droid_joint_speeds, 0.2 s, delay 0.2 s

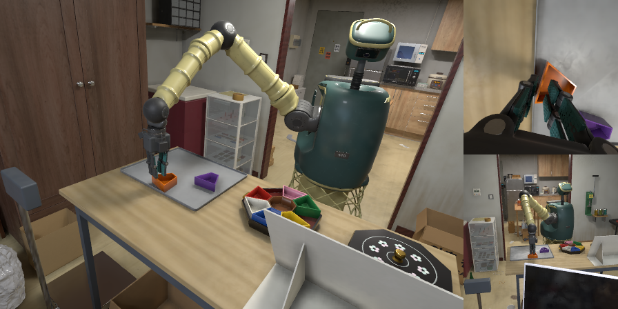R joints 160 45 -16 96 -42 -55 -68, 625 -682 81, 0 0 -100, -86 51 0, 22. Torso joints 529. Camera 1409 -195 565, -88 -23 -40, -29 95 9

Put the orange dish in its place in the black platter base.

[-0.10, 0.03, 0.01, 0.02, -0.03, 0.11, 0.02, 0.80, 0.000]
